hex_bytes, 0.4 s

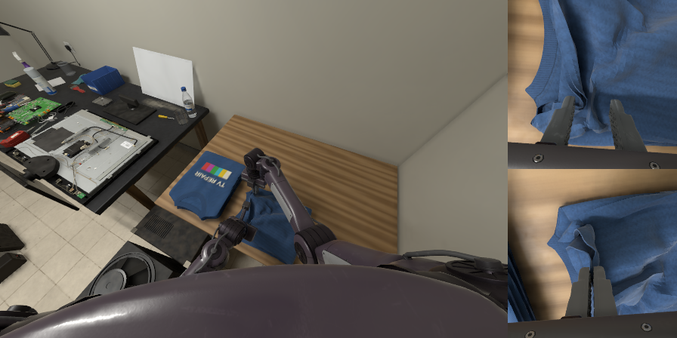R 7 707 386, 2 99 -11, 89 -7 -46, 3. L -27 723 224, 19 91 37, 89 0 -46, 36. Base. Head -5 54. Camera 802, 0 81 59, 100 0 0

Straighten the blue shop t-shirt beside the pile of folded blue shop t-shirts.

7F26CE82175481080FF5D8427CF6F080D82B809AC1800800800800800
